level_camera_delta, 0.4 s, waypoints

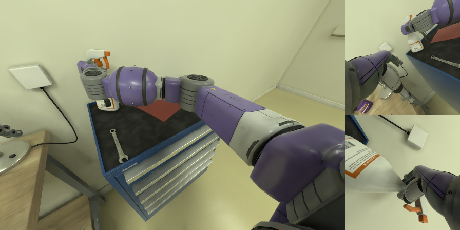R -311 174 517, 8 11 99, -98 -15 10, 4, tips 17 37 123, 24 57 124, 9 54 123, -10 44 56. L -349 214 118, -7 97 25, 28 26 -92, 96, tips 15 13 123, 24 -104 125, 7 -106 125, -10 -40 66. Camera 370, 0 65 76, 100 0 0

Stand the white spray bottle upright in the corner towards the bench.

R483499486508489488496t500531485i497486494m496486492r500499500 L500500499t500499500i500498499m500500500r500500500
